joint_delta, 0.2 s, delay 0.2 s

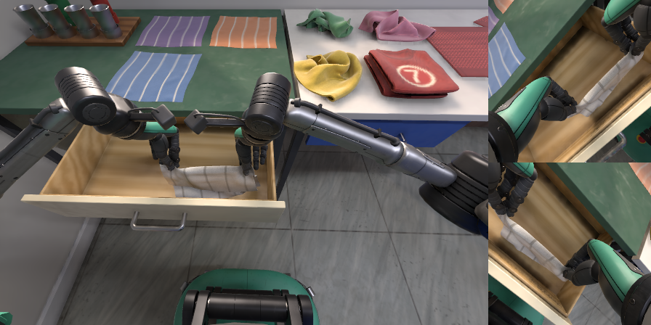R joints 71 27 -68 117 49 -97 66, 426 14 756, -34 -1 -94, 92 20 -34, 0, tips 14 38 125, 18 50 125, 4 49 126, -13 47 122, -28 49 110. L joints 39 55 -27 130 57 -94 38, 426 190 764, -34 0 -94, -92 22 34, 0, tips 15 -41 125, 23 -51 126, 4 -51 125, -13 -47 122, -27 -49 109. Torso joints 134. Base. Camera 198 3 1151, 52 3 -85, 4 -100 -1

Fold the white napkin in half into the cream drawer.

R499494498451492531468500t504526489i501486494m501492496r500500500l500500500 L529466473440478508471501t503474489i497515494m500506497l500499500 B500500500
